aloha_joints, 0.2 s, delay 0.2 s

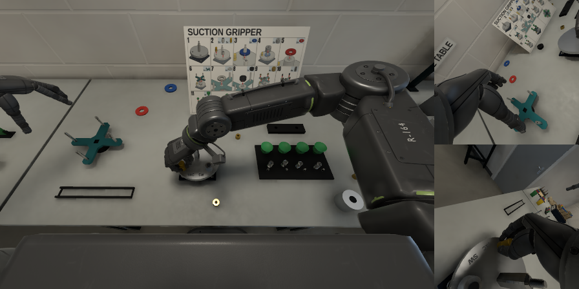R joints 89 18 -99 118 87 -45 -7, 317 102 71, 4 1 -100, -27 96 0, 9, tips 12 27 105, 20 46 105, 5 52 104, -8 36 47, -18 35 43. L joints 93 103 -72 121 104 -70 -6, 381 398 222, 0 0 -100, -90 43 0, 81, tips 13 10 103, 18 -89 104, 3 -90 105, -11 -90 102, -24 -88 86. Torso joints 690. Base. Head 0 57. Camera 121 1 497, 54 0 -84, 0 -100 0
[1.615, 1.798, -1.265, 2.114, 1.813, -1.228, -0.105, 1.00, 0.013, 0.010, 0.103, 0.018, -0.089, 0.104, 0.003, -0.090, 0.105, -0.011, -0.090, 0.102, -0.024, -0.088, 0.086, 1.556, 0.321, -1.734, 2.061, 1.516, -0.778, -0.127, 0.12, 0.012, 0.027, 0.105, 0.020, 0.046, 0.105, 0.005, 0.052, 0.104, -0.008, 0.036, 0.047, -0.018, 0.035, 0.043, 0.690, 0.000, 0.000, 0.000, 0.001, 0.999]

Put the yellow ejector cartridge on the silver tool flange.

[1.615, 1.798, -1.264, 2.115, 1.813, -1.229, -0.104, 1.00, 0.013, 0.010, 0.103, 0.018, -0.089, 0.104, 0.003, -0.090, 0.105, -0.011, -0.090, 0.102, -0.024, -0.088, 0.086, 1.562, 0.323, -1.727, 2.061, 1.527, -0.785, -0.130, 0.00, 0.012, 0.039, 0.101, 0.019, 0.045, 0.104, 0.005, 0.045, 0.101, -0.008, 0.035, 0.047, -0.018, 0.035, 0.043, 0.690, 0.000, 0.000, 0.000, 0.001, 0.999]
